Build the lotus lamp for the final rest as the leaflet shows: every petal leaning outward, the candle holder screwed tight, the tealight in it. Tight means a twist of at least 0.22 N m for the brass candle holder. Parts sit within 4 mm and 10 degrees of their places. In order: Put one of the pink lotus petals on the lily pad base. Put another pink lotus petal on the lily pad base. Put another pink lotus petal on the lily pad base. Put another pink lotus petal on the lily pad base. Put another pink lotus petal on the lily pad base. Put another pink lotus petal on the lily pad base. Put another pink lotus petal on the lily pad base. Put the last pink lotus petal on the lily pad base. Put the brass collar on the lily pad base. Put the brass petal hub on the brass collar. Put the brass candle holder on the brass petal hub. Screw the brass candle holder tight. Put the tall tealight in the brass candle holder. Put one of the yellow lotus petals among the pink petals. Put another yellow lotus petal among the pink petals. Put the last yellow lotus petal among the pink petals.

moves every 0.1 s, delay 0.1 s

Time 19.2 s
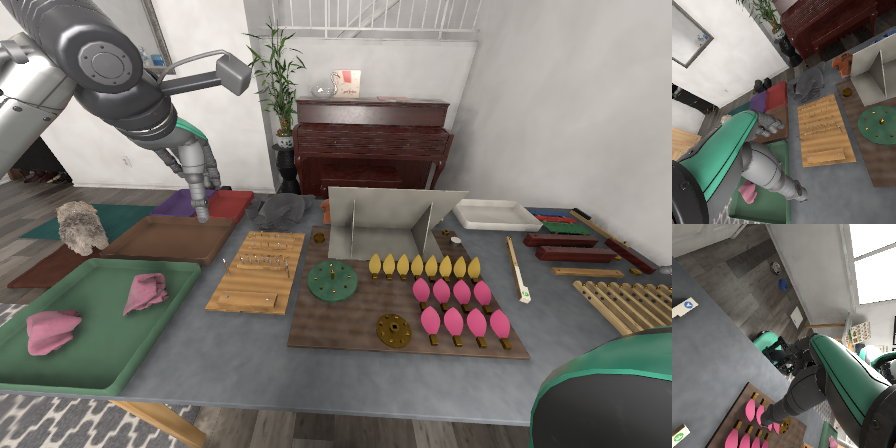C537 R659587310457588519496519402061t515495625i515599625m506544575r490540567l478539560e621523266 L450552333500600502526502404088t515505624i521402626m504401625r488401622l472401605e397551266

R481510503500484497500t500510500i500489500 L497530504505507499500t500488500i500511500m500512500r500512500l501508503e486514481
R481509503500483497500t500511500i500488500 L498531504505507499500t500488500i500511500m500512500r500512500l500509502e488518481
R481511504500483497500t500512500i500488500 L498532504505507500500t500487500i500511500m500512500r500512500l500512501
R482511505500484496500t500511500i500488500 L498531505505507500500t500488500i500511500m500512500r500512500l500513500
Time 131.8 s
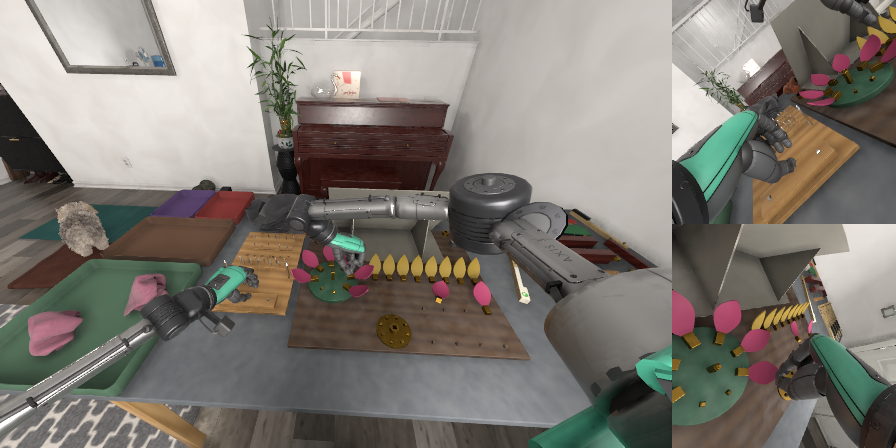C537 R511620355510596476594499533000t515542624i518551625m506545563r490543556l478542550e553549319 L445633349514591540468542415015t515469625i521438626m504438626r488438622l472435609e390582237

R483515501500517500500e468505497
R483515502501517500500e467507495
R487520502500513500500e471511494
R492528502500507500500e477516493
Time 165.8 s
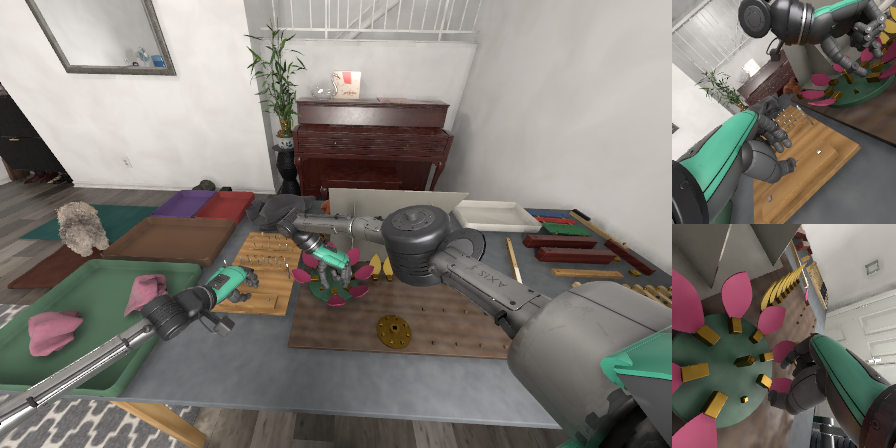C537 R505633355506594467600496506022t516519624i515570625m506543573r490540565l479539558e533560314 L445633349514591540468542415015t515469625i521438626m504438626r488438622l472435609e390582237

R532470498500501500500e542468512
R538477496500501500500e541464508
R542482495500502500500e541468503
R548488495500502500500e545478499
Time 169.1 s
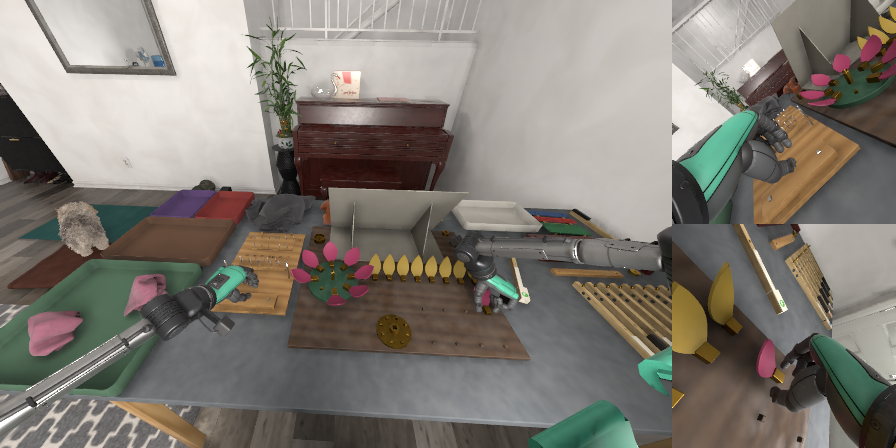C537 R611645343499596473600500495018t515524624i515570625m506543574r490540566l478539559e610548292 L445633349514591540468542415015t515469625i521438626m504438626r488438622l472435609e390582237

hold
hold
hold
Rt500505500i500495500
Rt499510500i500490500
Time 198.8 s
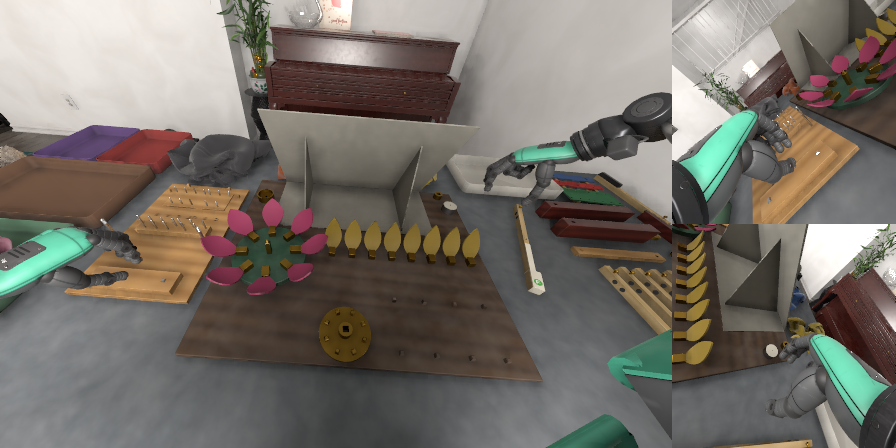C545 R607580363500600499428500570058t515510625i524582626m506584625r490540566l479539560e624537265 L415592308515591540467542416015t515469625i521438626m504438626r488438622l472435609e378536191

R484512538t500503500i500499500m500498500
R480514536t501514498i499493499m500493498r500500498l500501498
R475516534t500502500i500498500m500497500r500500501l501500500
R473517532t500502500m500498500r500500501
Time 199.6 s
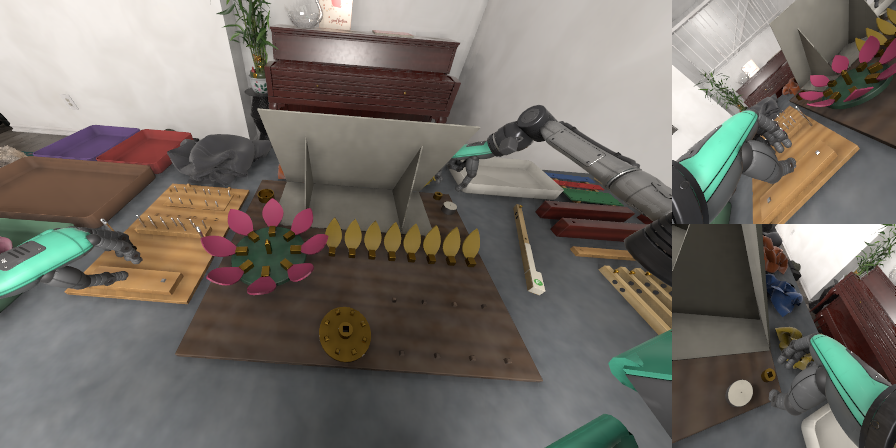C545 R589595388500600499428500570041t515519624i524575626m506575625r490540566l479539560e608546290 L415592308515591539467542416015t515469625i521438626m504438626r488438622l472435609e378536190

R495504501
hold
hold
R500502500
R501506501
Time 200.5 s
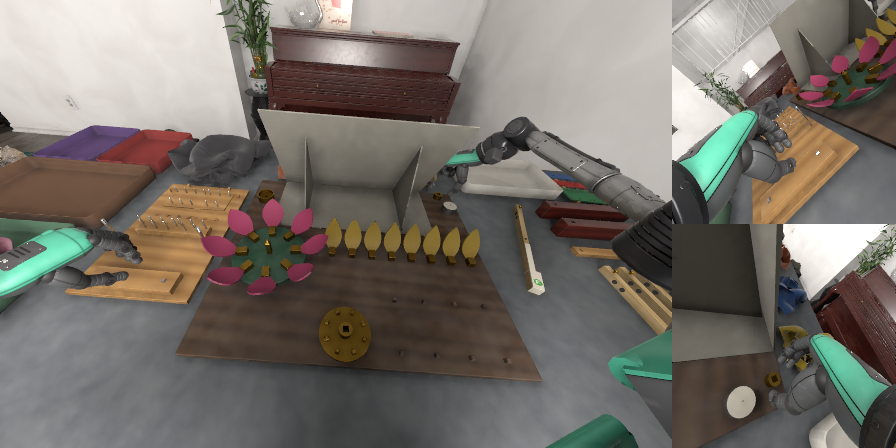C545 R588600389500600500428500570041t515518624i524575626m506575625r490540566l479539560e606548291 L415592308515591540467542416015t515469625i521438626m504438626r488438622l472435609e378537191

R500509500
R500505500
hold
hold
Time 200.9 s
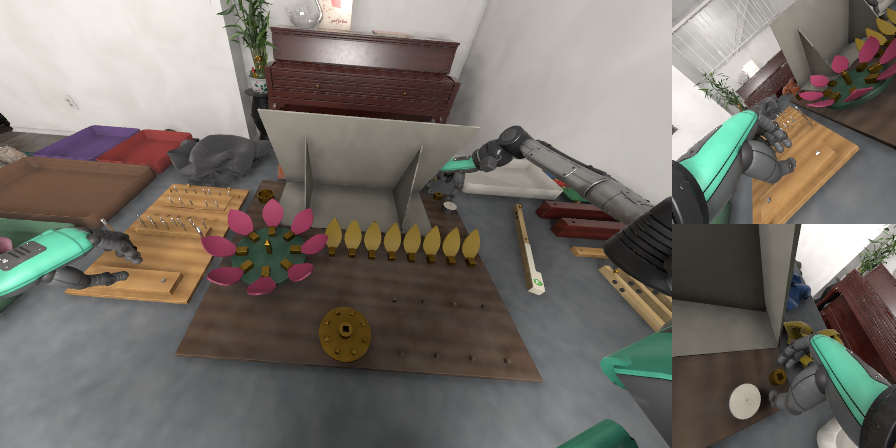C545 R588604389500600500428500570041t515518624i524575626m506575625r490540566l479539560e606549292 L415592308515591540467542416015t515469625i521438626m504438626r488438622l472435609e378537191

hold
R499501499
R499502498
R499501499
hold
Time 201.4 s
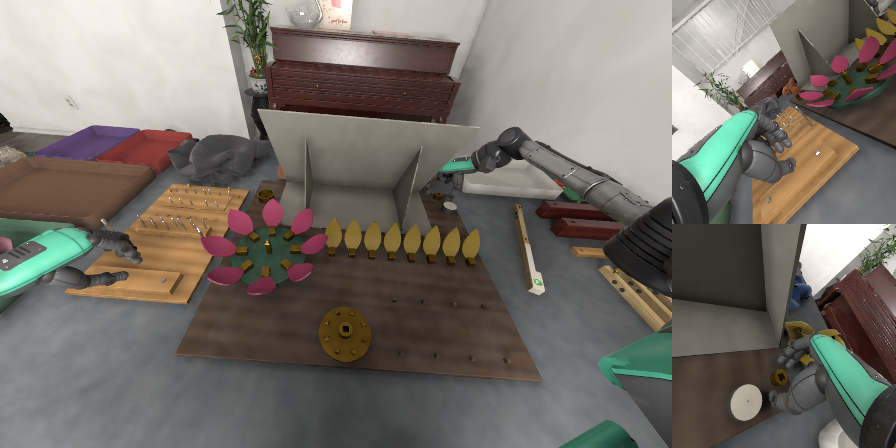C545 R587605389500600500428500570041t515518624i524575626m506575625r490540566l479539560e606549292 L415592308515591540467542416015t515469625i521438626m504438626r488438622l472435609e378537191

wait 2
Rt500505500i500494500m500494500
Rt500511500i500488500m500489500
Rt500511500i500487500m500488500
Rt500509500i500494500m500495500
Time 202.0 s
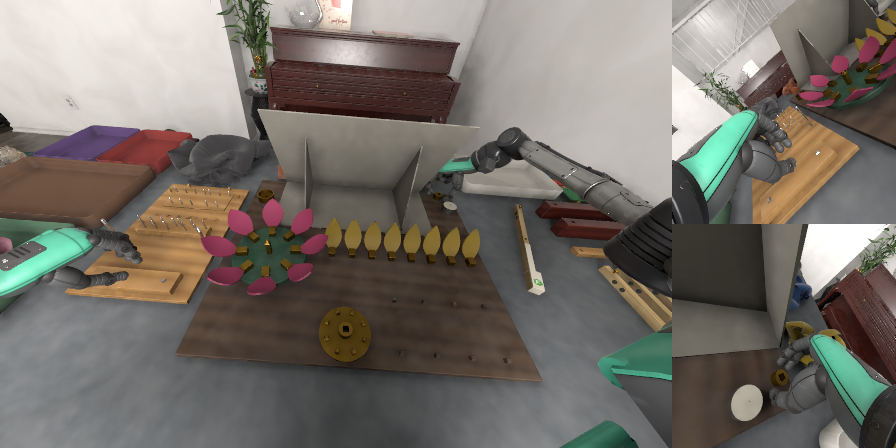C545 R587605389500600500428500570031t515523624i524569626m506570625r490540566l479539560e606549292 L415592308515591540467542416015t515469625i521438626m504438626r488438622l472435609e378537191

Rt500503500i500496500m500496500
Rt500504499i499496499m500497499
Rt501515495i498490497m500492497r500500497l500500498
Rt503525490i498486494m500489494
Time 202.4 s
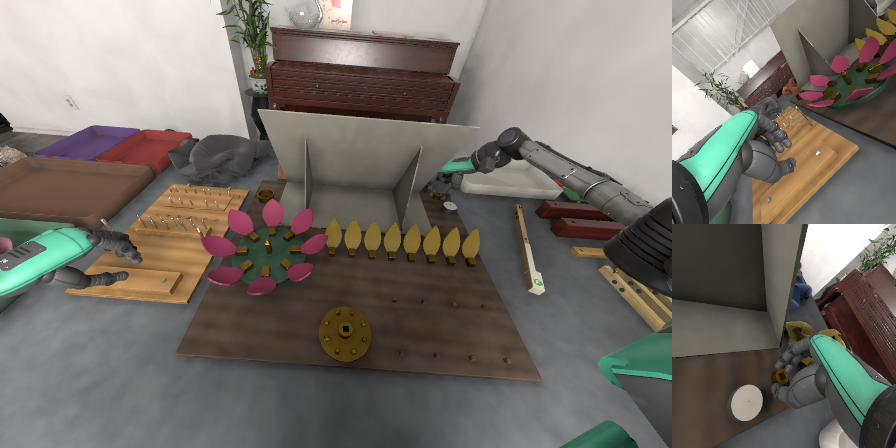C545 R587605389500600500428500570019t515529625i524563626m506563626r490540566l479539560e606549292 L415592308515591540467542416015t515469625i521438626m504438626r488438622l472435609e378537191

Rt503522491i498487495m500490495r500500497l501500497
Rt503522493i498487496m499489496r500500497
Rr500500497l501501498
Rt503522493r500500497l500500498
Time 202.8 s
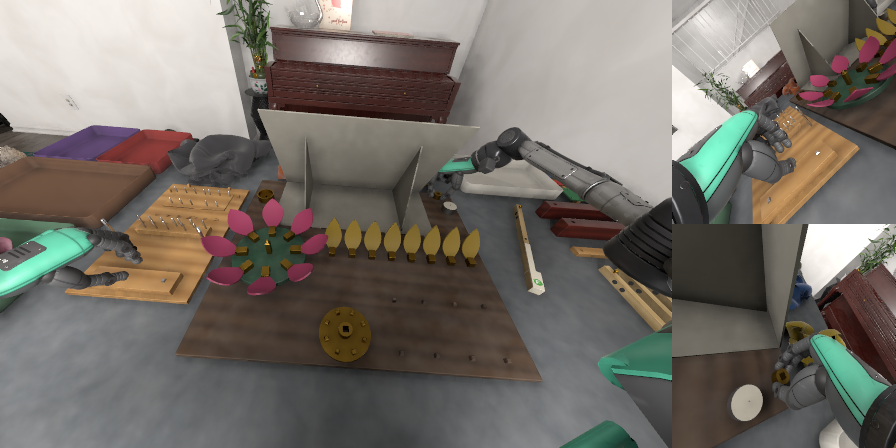C545 R587605389500600500428500570015t515531624i524561625m506562625r490540562l479539556e606550292 L415592308515591540467542416015t515469625i521438626m504438626r488438622l472435609e378537191

Rt502519493i498488496m500491496r500500497l500500498
R500498500t502515495i498491497m500493497l500500498
R501495500t502512496i498492497m500494497r500501497l500501498
R501491500t502511497i498493498m500495498l500501498
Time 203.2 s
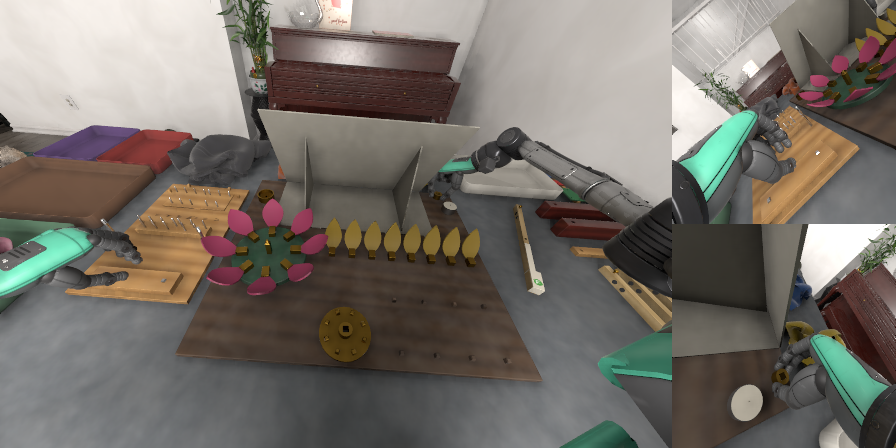C545 R587605389500600500428500570015t515531624i525561625m506561625r490540559l479540554e606549292 L415592308515591539467542416015t515469625i521438626m504438626r488438622l472435609e378537191

R501488500l500501498
R501486500t502514496i498492498m500494498r500501499
R502486500t501515496l500501499
R502489500r500502499
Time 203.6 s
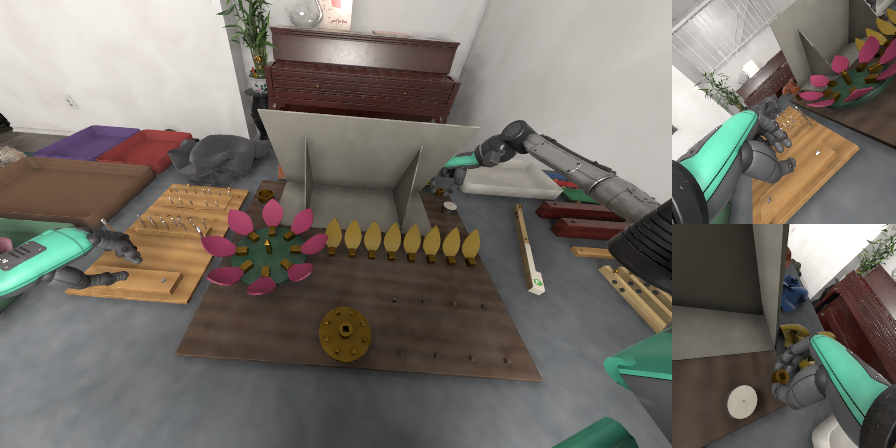C545 R588600389500600500429500570016t515530624i524561626m506561625r490541557l478541551e606548291 L415592308515591540467542416015t515469625i521438626m504438626r488438622l472435609e378537191

R501493500t501514496
R500496500t502512496i499492497r499501499
Rt501512497m500495498
Rt501511497i499493498
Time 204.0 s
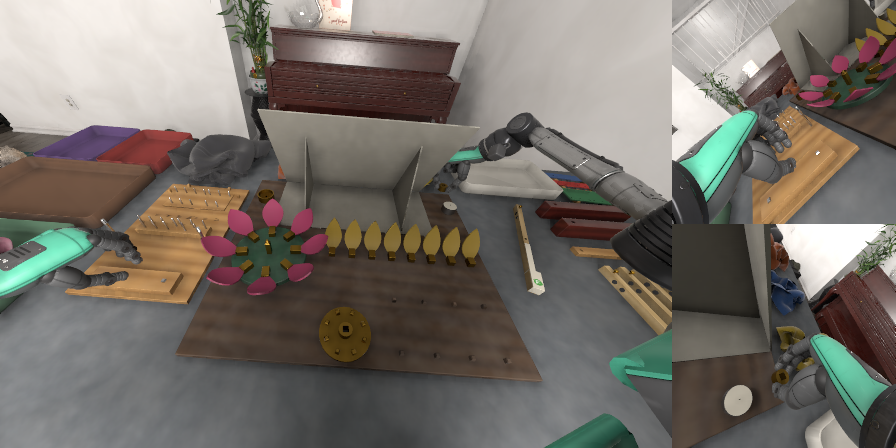C545 R588597389500600500428500570016t515530624i524561626m506561625r490543556l478542551e606547291 L415592308515591539467542416015t515469625i521438626m504438626r488438622l472435609e378537191

Rt502513497i498493498
hold
Rt503522493i498488496m500490496r500500501l500500501
Rt504532486i497483493m499485493
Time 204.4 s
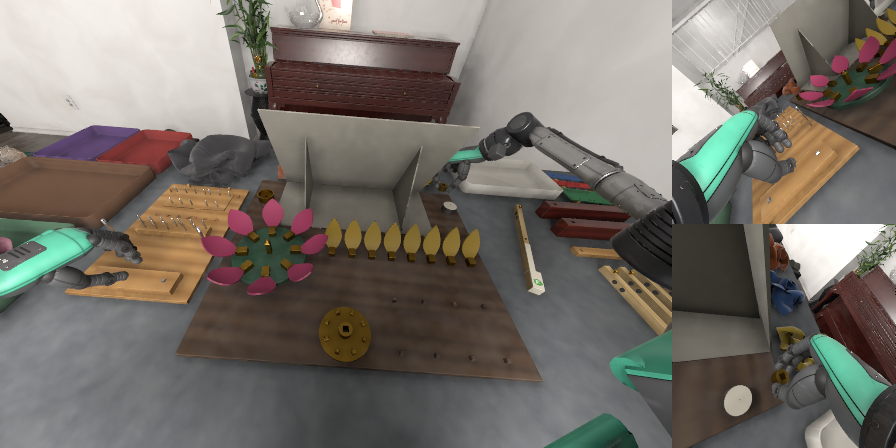C545 R588597389500600500428500570016t515530624i524561626m506561625r490543556l478542551e606547291 L415592308515591539467542416015t515469625i521438626m504438626r488438622l472435609e378537191

hold
Ri496482493m500485493r500501499l501500500
Rt503530487l501500499
Rt503529488
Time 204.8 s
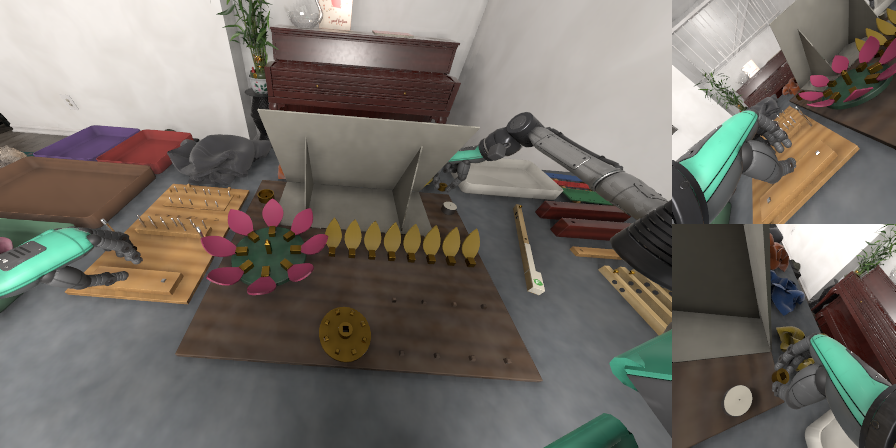C545 R588597389500600500428500570014t515531624i524561626m506561625r490543556l478542552e606547291 L415592308515591540467542416015t515469625i521438626m504438626r488438622l472435609e378537191

Rt503528489i497483494
R502496497t503526490i497484494m499487494
R506492493t502524491i497485495
R512486489t502523492i497486495m499488495
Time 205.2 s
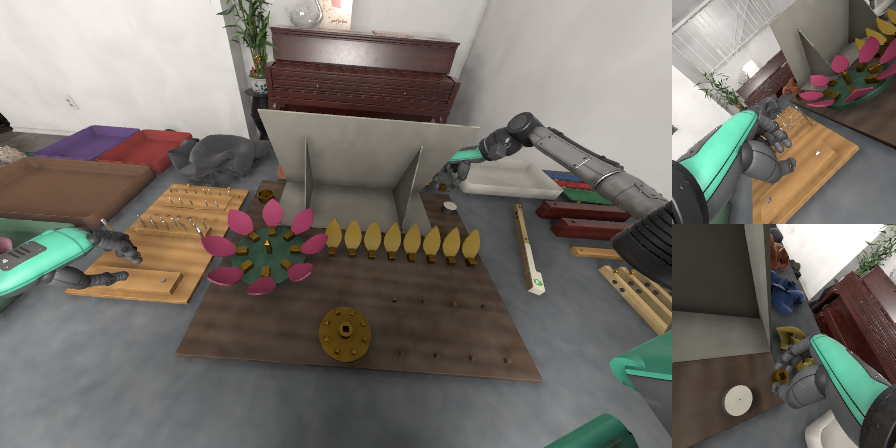C545 R588597389500600500428500570015t515531624i524561626m507561625r490543556l478542551e607547291 L415592308515591539467542416015t515469625i521438626m504438626r488438622l472435609e378537190

R517481485t502522492m499489495
R517479481t502521492i498487495
R514480477t502521493m500489496
R509484472t502522492i498486495m500489495
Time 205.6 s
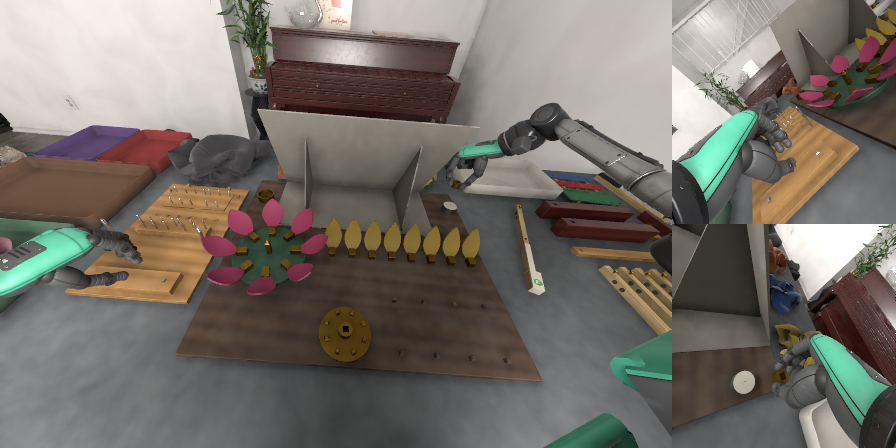C545 R595588381500600501428500570015t515531624i524560626m506561625r490543556l478542551e615543282 L415592308515591539467542416015t515469625i521438626m504438626r488438622l472435609e378537191

R503489468t503524491i497486495m500488495
R499491465
R498492465
R498493465
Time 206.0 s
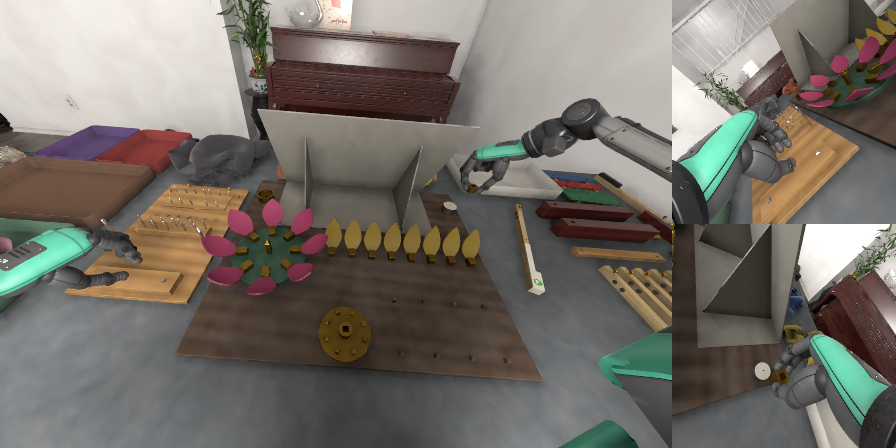C545 R596584369500600501429500570015t515531624i524560626m506561625r490543556l478542551e621539271 L415592308515591539467542416015t515469625i521438626m504438626r488438622l472435609e378537191

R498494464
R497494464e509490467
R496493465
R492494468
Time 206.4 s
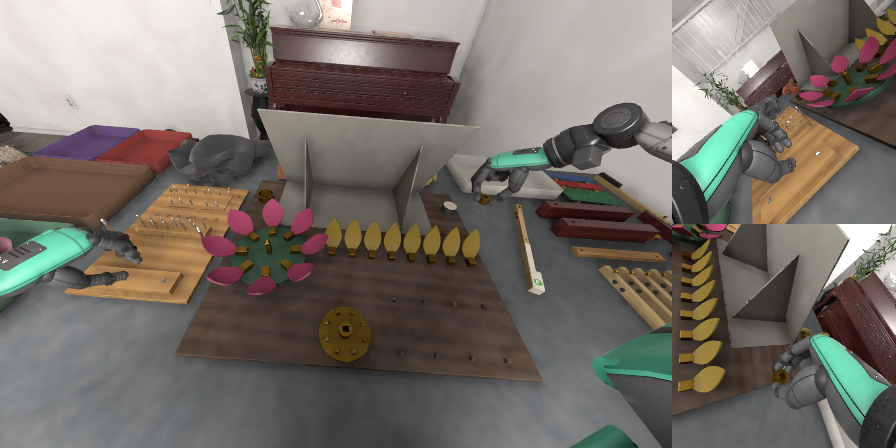C545 R595581354501600501429500570015t515531624i524560626m506561625r490543556l478542551e626533256 L415592308515591540467542416015t515469625i521438626m504438626r488438622l472435609e378536190

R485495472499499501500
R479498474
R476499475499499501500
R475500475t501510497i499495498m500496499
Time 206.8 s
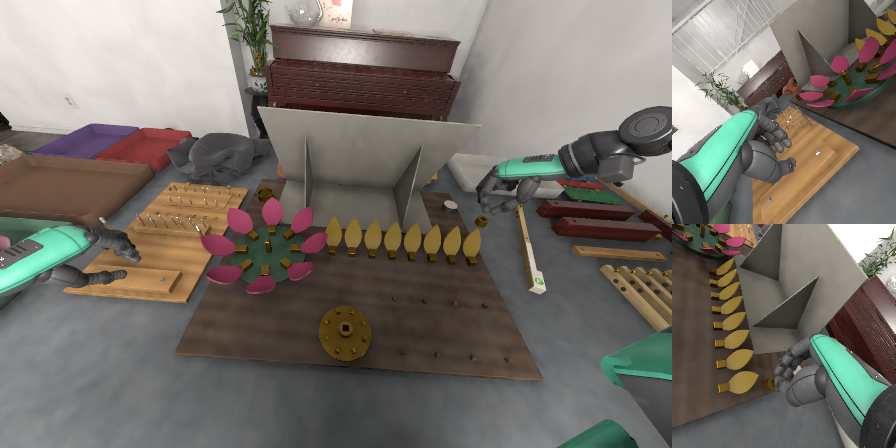C545 R588579339500600500428500569000t516545620i523552623m506552622r490543556l478542551e628528243 L415591308515591540467542416015t515469625i521438626m504438626r488438622l472435609e378536190

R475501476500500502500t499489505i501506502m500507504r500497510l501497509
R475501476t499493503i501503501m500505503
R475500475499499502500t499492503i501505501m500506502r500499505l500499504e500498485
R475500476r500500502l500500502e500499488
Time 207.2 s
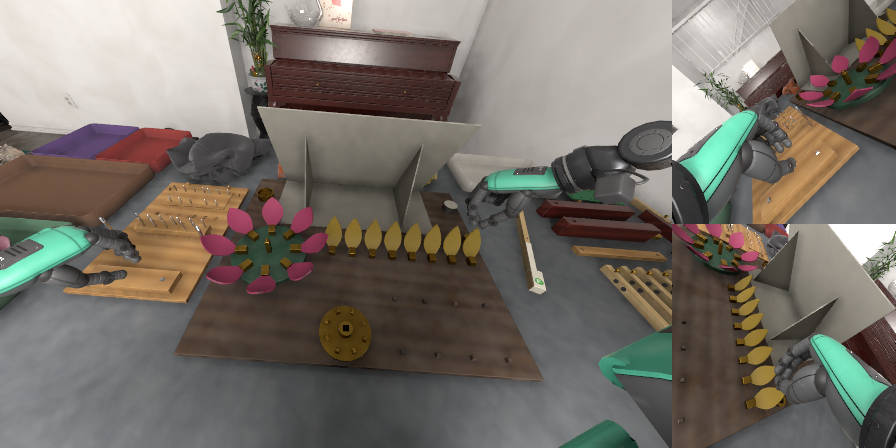C545 R577579329498600500428499569003t515538623i523556625m506556625r490540565l479539559e627526236 L415591308515591539467542416015t515469625i521438626m504438626r488438622l472435609e378536190

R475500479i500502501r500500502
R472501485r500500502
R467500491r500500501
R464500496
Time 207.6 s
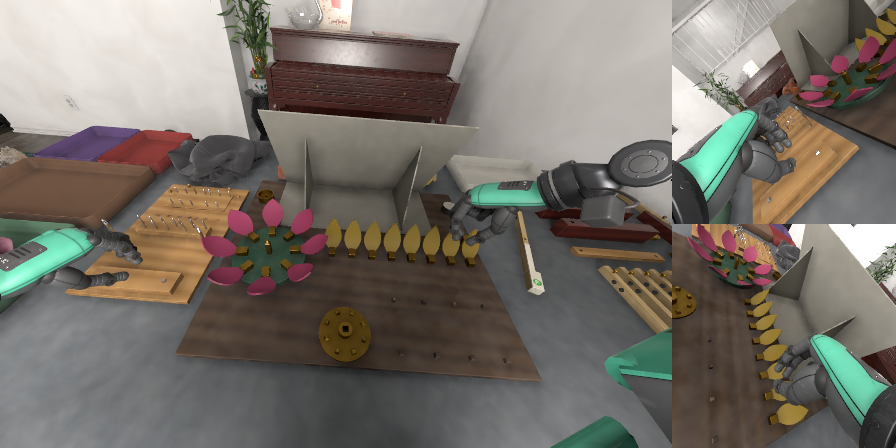C545 R565580321497600499427498569008t515535624i524559626m506558625r490540566l479539560e627526236 L415592308515591540467542416015t515469625i521438626m504438626r488438622l472435609e378537191

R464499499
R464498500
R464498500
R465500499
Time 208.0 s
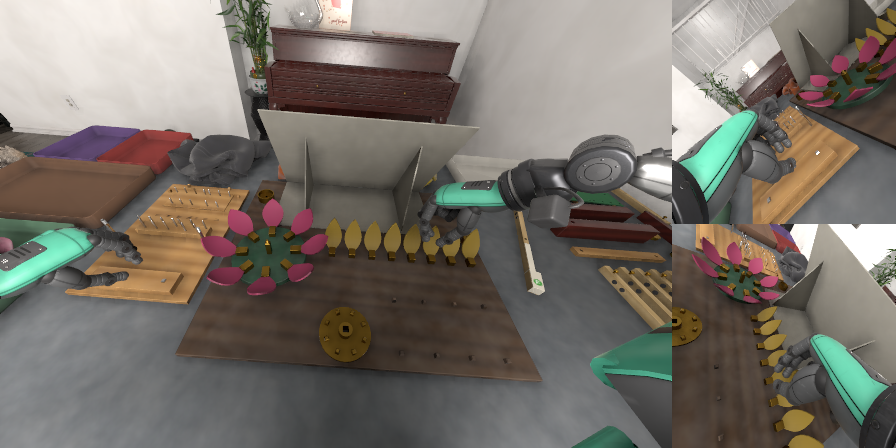C545 R549580321497600499427499569008t515535624i524559626m506558625r490540566l479539560e627528247 L415592308515591540467542416015t515469625i521438626m504438626r488438622l472435609e378537191

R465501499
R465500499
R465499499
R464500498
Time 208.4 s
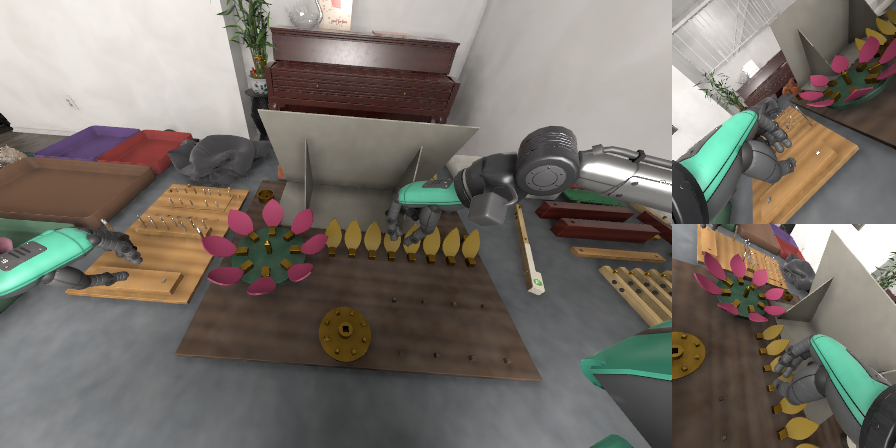C545 R533580321497600499427499569008t515535624i524559626m506558625r490540566l479539560e625535263 L415592308515591540467542416015t515469625i521438626m504438626r488438622l472435609e378537191

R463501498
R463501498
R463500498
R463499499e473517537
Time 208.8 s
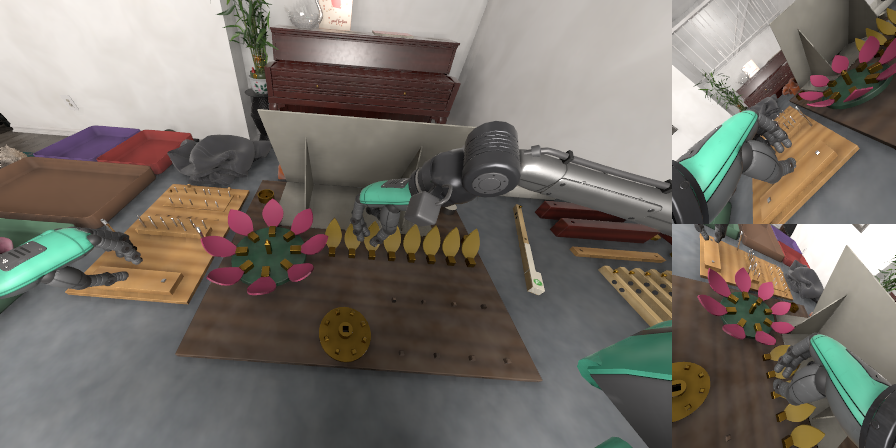C545 R519580320497600499427499569008t515535624i524559626m506558625r490540566l479539560e619543276 L415592308515591539467542416015t515469625i521438626m504438626r488438622l472435609e378537191

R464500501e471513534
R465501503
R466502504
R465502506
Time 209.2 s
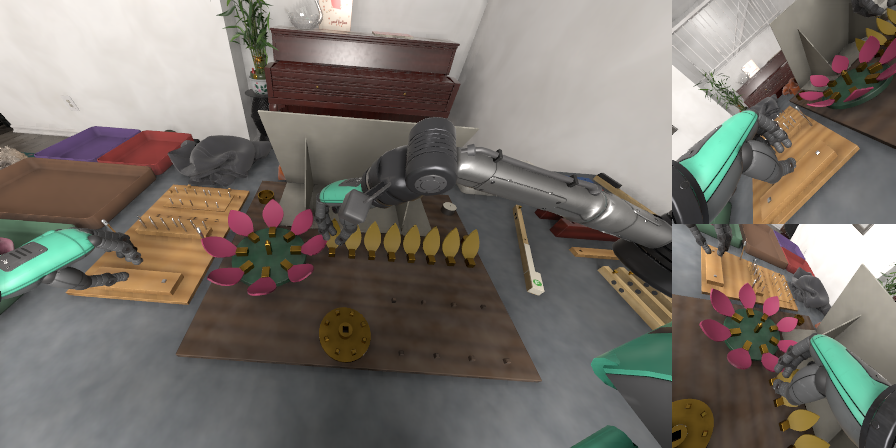C545 R502581321497600499427499569008t515535624i524559626m506558625r490540566l479539560e602551295 L415592308515591540467542416015t515469625i521438626m504438626r488438622l472435609e378537191

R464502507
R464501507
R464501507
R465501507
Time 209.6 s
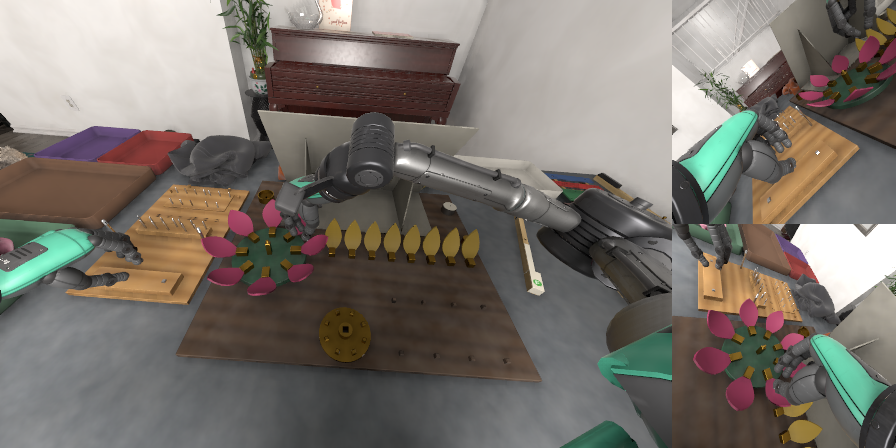C545 R488582324497600499427499569008t515535624i524559626m506558625r490540566l479539560e590555302 L415592308515591539467542416015t515469625i521438626m504438626r488438622l472435609e378537191

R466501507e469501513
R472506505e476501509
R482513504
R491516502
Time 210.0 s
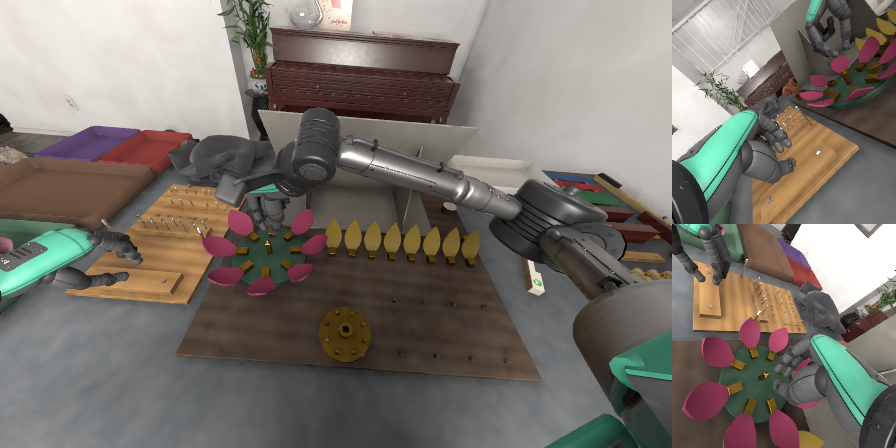C545 R474583327498600499427499569008t515535624i524559626m506558625r490540566l479539560e576556308 L415592308515591539467542416015t515469625i521438626m504438626r488438622l472435609e378537191

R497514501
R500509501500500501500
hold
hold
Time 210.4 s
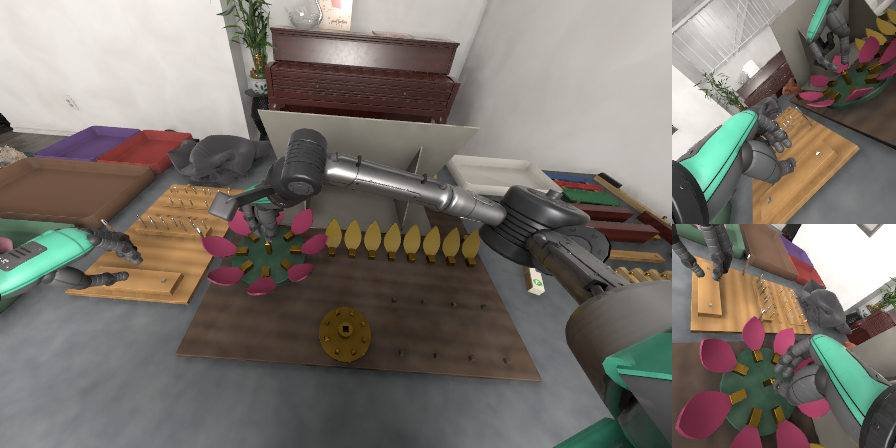C545 R471589328497600499427499569008t515535624i524559626m506558625r490540566l479539560e575558308 L415592308515591540467542416015t515469625i521438626m504438626r488438622l472435609e378537191

hold
R501490500t500494500i500506500m500506500
R503482500t500488500i500511500m500512500
R512479499t500484500i500515500m500516500
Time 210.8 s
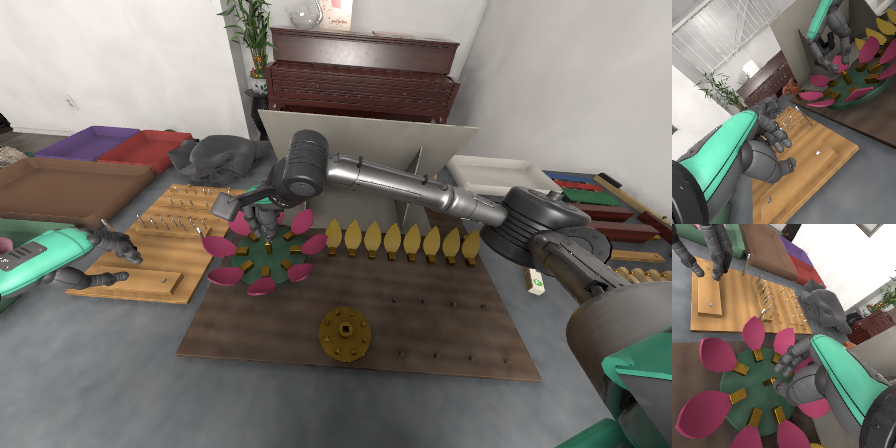C545 R471588328497600499427498569010t515534624i524560626m506560625r490540566l479539560e575558308 L415592308515591539467542416015t515469625i521438626m504438626r488438622l472435609e378537191

R523481496i500511500
R534487493
R540495491
R543498490
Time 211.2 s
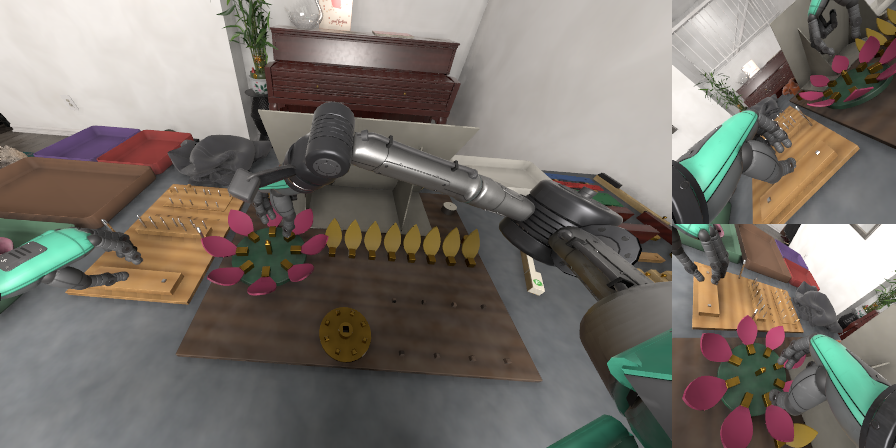C545 R481580326496600499427498569040t515519624i524575626m506575625r490540566l479539560e583555306 L415592308515591540467542416015t515469625i521438626m504438626r488438622l472435609e378537191

R544498490
R546498493e545486471
R547498495e545482466
R545498497500498499500e541481462
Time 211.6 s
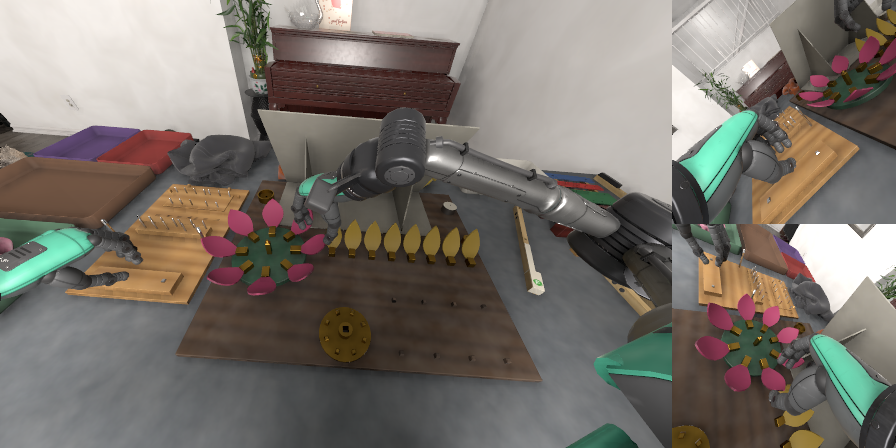C545 R500579322496600500427498569042t515518624i524575626m506576625r490540566l479539560e602551295 L415592308515591540467542416015t515469625i521438626m504438626r488438622l472435609e378537191

R544499499500497499500
R545499501499497499500
R547500502499497499500
R547501503500497499500
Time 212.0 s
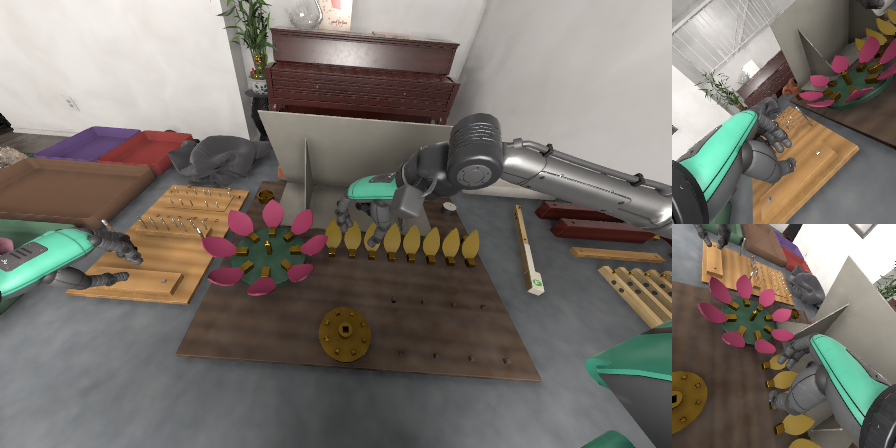C545 R522579322497600499425499566042t515518624i524575626m506576625r490540566l479539560e621540272 L415592308515591540467542416015t515469625i521438626m504438626r488438622l472435609e378537191

R546501502500497499500
R545501503500497499500
R544500503500497499500e508484461
R545499502500496499500e505488464
